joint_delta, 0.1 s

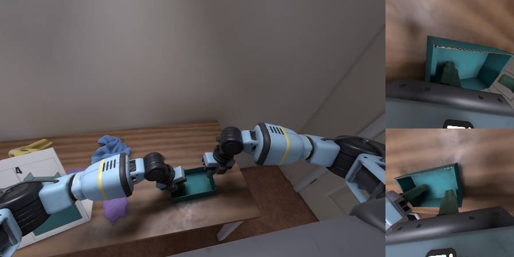R joints 89 44 -85 114 77 -73 67, 421 -129 77, -1 26 -97, 3 -97 -26, 0. L joints 83 25 -90 101 67 -60 77, 419 -10 15, 1 -40 -91, 2 -91 40, 0. Torso joints 447. Base. Camera 169 -14 587, 73 -12 -68, -17 -99 0

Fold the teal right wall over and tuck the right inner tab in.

R489474503485493513508500 L493494493486494504498500 B500500500
